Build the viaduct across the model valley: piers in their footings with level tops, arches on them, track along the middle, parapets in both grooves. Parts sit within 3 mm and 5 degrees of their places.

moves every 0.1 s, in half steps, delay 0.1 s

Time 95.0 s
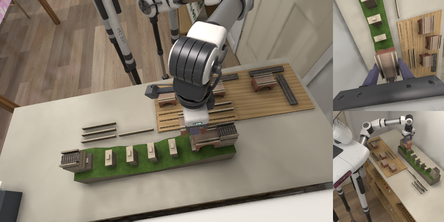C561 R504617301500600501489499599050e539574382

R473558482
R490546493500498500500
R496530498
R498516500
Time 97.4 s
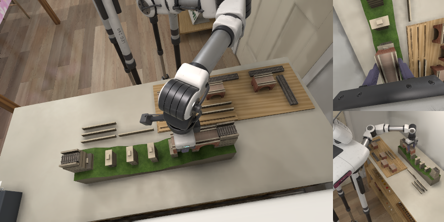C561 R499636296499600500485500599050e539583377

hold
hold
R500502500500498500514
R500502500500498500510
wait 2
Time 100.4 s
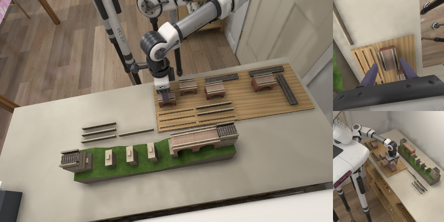C561 R483651351500600500489500599060e556582404

hold
hold
R502510502
R502518504
R502526504
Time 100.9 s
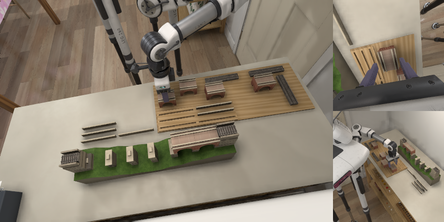C561 R483652352500600500489500599060e556582404

R502528502
R500526500
R500518500
R500512500
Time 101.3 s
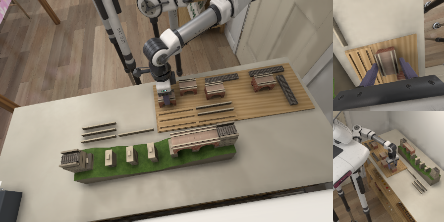C561 R483657352500600500489500599060e556585404

R500508500
hold
R500502500
hold
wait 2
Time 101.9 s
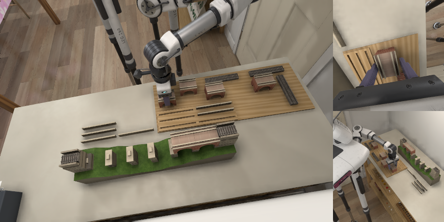C561 R483659352500600500489500599060e556585403

R500500500500500500495
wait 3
R500500500500500500495
hold
R500500500500500500495
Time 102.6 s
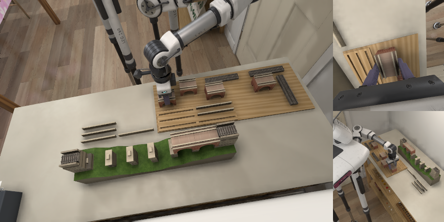C561 R483659352500600500489500599050e556585403

hold
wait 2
R500490500
R500472498
R499450490
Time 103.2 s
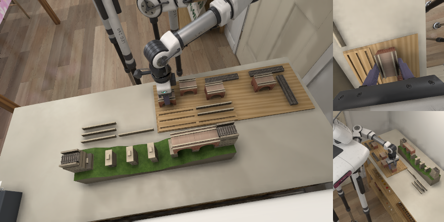C561 R483658352500600500489500599050e556585404

R497428478
R497418460
R496416444502498500500
R496422430
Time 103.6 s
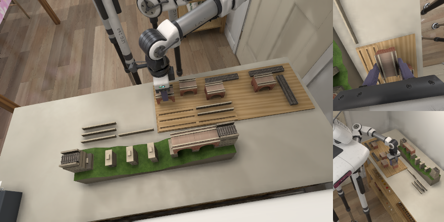C561 R483645347500600500489500599050e554579403

R495430418
R494436411498500500500
R494442407498498500500
R494448403
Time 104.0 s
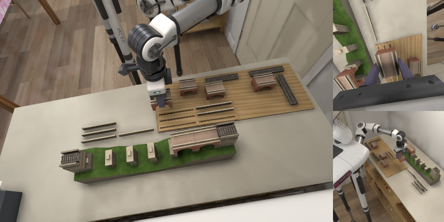C561 R482631333500600501488499599050e547574393

R494456401
R495468397
R495484395498498500500
R496510408
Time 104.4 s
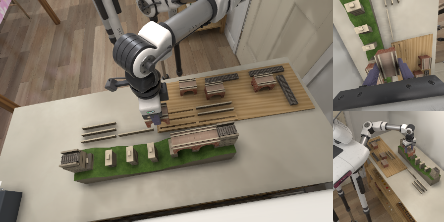C561 R480620310500600501487499599050e536572380

R496540430
R499552456
R499548480
R500534494
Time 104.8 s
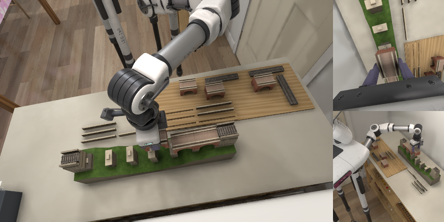C561 R479626295500600501486499599050e528577370

R502518498
R502508500
hold
R500502500
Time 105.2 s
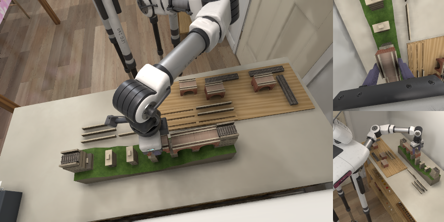C561 R479631294500600500486500599050e529579369

hold
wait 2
R506502502
R512506503500498500500
R512508501
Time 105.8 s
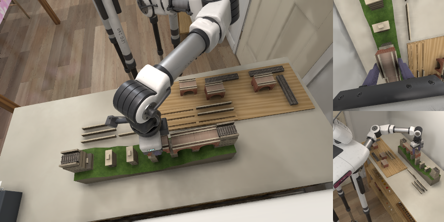C561 R480631294500600500486500599050e529579370

R506508500
R502508500
R502508500
R502508500
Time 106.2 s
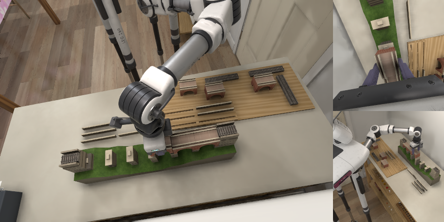C561 R481633294500600500485500599050e530580370

R500508500
R500508500
R500508500
R500506500
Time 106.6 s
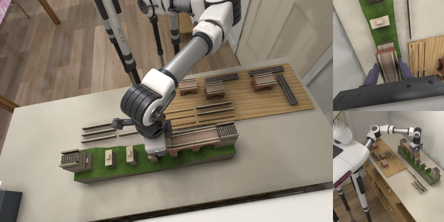C561 R481635294500600500485500599050e531581370

R500504500
R500502500
hold
R500502500500500502500
hold
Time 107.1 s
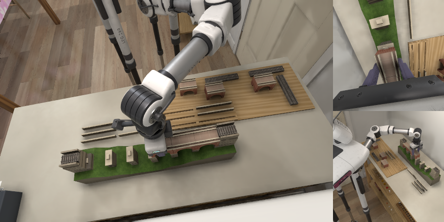C561 R481636294500600500485500599050e531581370

hold
R500504500500500500514
R500504500500500500510
hold
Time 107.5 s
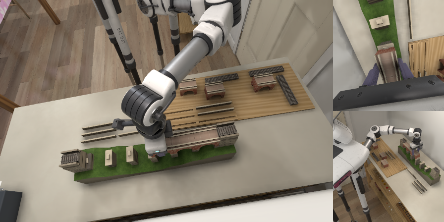C561 R481636294500600500485500599050e531581370

hold
hold
hold
R500488500
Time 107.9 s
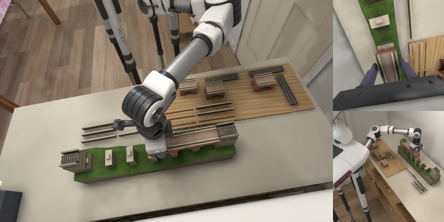C561 R482637294500600500485500599060e531582370

R500470500
R503452512
R510440533
R520452559500502500500
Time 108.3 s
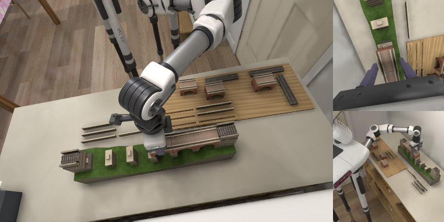C561 R482631295500600500485500599060e531579371

R529482586
R532514600500504500500
R534532602
R534540602502502500500
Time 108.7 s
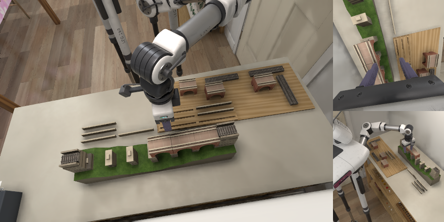C561 R488627314500600499487501599060e541575384

R532546600502502500500
R532550600502504500500
R532550598
R534548598502502500500
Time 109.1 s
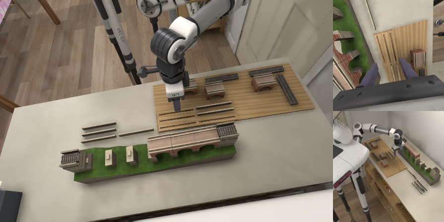C561 R495636335500600499489501599060e553578401

R532548598502502500500
R530546592502504500500
R527542584
R522534568502502500500
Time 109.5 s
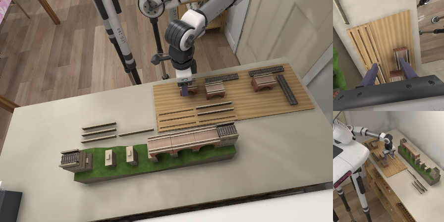C561 R502646354500600499491501600060e561583421

R517524549
R510516531
R505508516
R502504506
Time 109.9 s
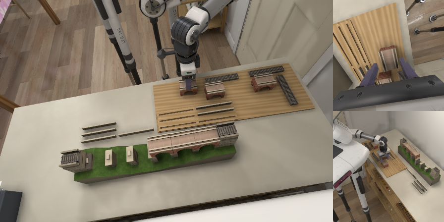C561 R505650364500600500492500600060e563586433

R502502502
hold
hold
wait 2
R500516500
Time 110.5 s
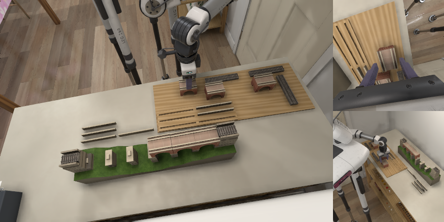C561 R505651364500600500492500600060e563587434

R500530500
R500536498500502500500
R500530498
R500520500
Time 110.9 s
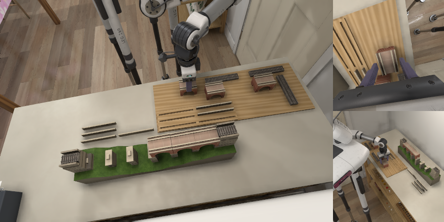C561 R505655364500600500492500600060e563589433

R500510500
R500504500
R500502500
hold
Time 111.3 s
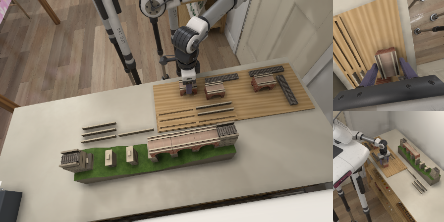C561 R505659364500600500493500600060e564590433

hold
hold
R500500500500500500495
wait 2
R500500500500500500495
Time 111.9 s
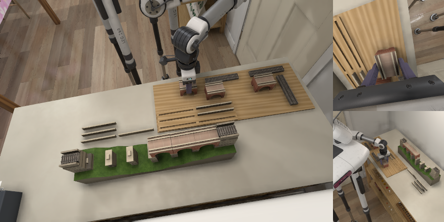C561 R505659364500600500493500600055e564590433

hold
R500500500500500500495
hold
hold
R498490498
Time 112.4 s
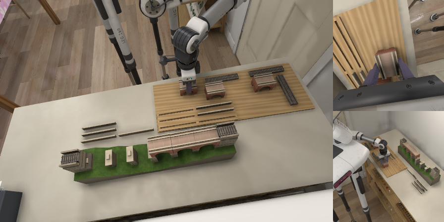C561 R505659364500600500493500600050e564590433

R496472498
R487454485
R470444468500498500500
R453444451
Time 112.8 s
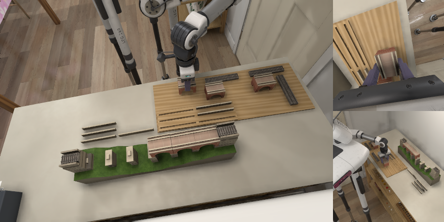C561 R504654363500600500493500600050e563588431

R438452436
R430460427500498500500
R427468423
R427472423
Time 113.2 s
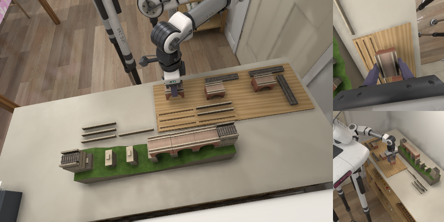C561 R492643350500600501491499600050e558580412

R427474423498498502500
R427474423
R427474423498498500500
R427474423500498500500e435496414
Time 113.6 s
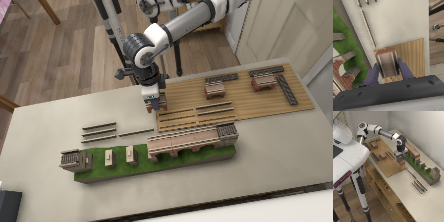C561 R475637332500600500490500599050e547577391

R427474423e437524412
R429476423498498502500e433526418
R427476423
R427474423498498500500
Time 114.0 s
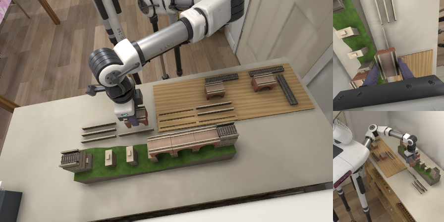C561 R459632316500600501488499599050e533579373

R427474423
R429476421500498500500
R427478421
R431486425498498500500
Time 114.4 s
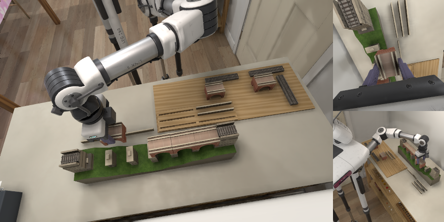C561 R443627300500600501487499599050e514578360

R440500434
R457512449498498500500
R476524470
R491524487
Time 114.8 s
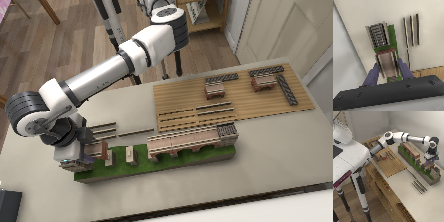C561 R432628288500600501486499599050e495580352

R498516496
hold
R500502500
hold
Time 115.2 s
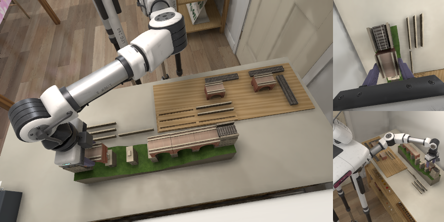C561 R431631287500600500486500599050e493582351

hold
R500500500
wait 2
R496504500
R492508497498500500500
R490510497
R494508498
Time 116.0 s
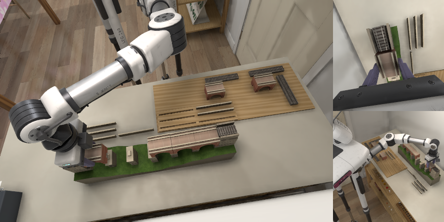C561 R430632287500600500486500599050e493582351

R498506498
R500506500
R500508500
R500510500
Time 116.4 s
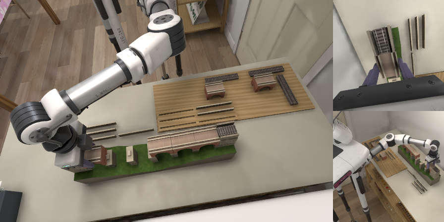C561 R429634287500600500486500599050e493583351

R500510500
R500508500
R500506500
R500504500
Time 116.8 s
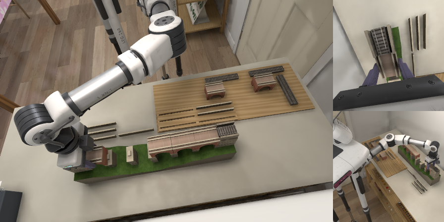C561 R429636287500600500486500599050e493584351

hold
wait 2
R500504500500500502514
R500504500500500502510
hold
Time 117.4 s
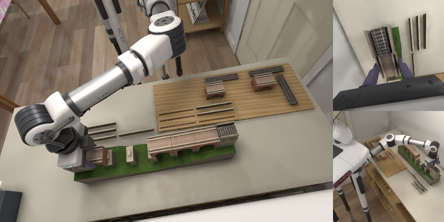C561 R429636287501600500486500599050e493584351

hold
hold
hold
R500488500
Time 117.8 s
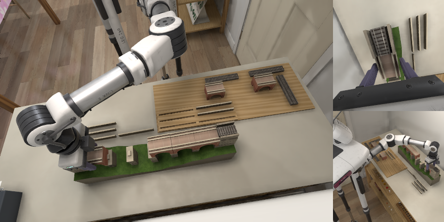C561 R429637287500600500486500599060e493585351

R500470500
R510448507
R525430520
R550438535
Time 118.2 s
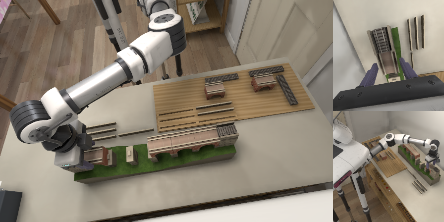C561 R429633287500600500486500599060e493582351

R573460551
R588488562
R594506566
R594518566502502498500
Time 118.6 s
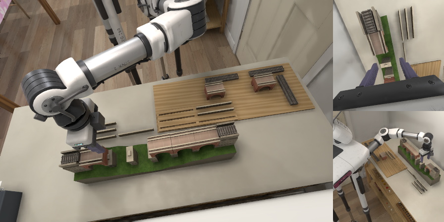C561 R444622296500600499486501599060e509576359

R592526564
R590532564
R592534564
R592534564
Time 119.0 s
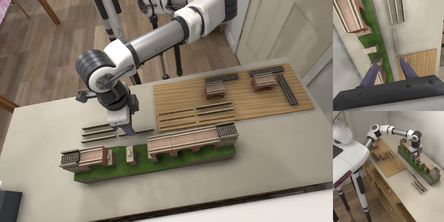C561 R463626310500600499487501599060e530577371

R590534564
R590534564502502500500
R590534564
R590534564
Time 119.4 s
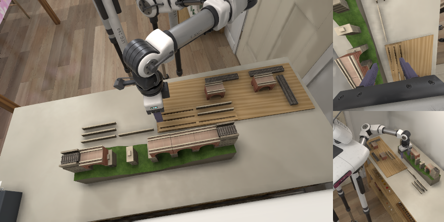C561 R482633323500600499487500599060e546581387

R590534564
R590532562
R592532562502502498500
R590532564
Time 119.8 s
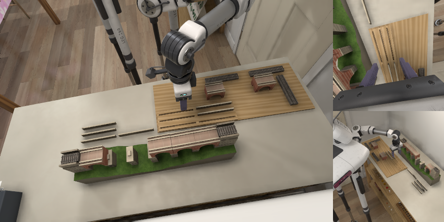C561 R501640336499600499488501599060e558586408

R590534564
R586532562
R579528555
R563522544
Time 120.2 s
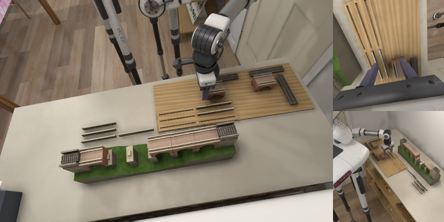C561 R520647349500600500489500599060e564592429

R546516533
R529510520
R515506509
R506502504
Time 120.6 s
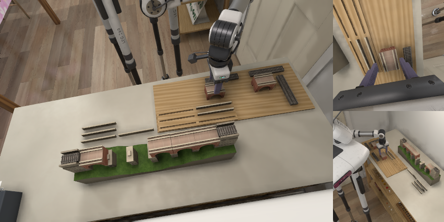C561 R531651357500600500489500599060e564595441

R502500502
hold
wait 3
R500510500
R498520500
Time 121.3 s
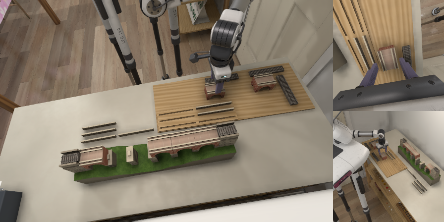C561 R532651357500600500489500599060e564595442

R498526500
R500528500
R500524500
R500518500
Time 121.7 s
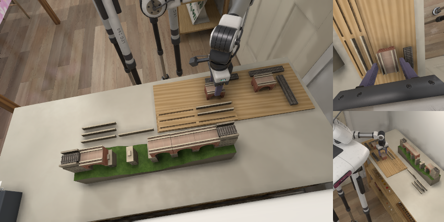C561 R531656357500600500489500599060e565597442

R500512500
R500508500
R500506500
hold
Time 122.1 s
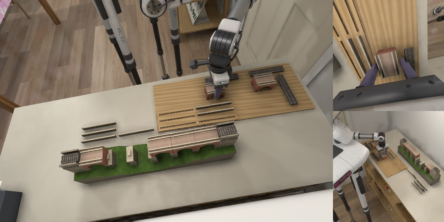C561 R531659357500600500489500599060e565598441

hold
hold
hold
R500500500500500500495
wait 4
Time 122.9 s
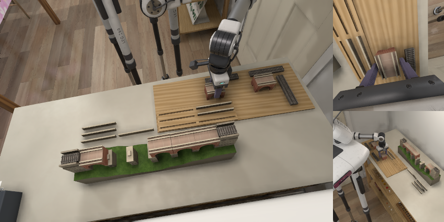C561 R531659357500600500489500599055e565599441

R500500500500500500495
hold
R500500500500500500495
hold
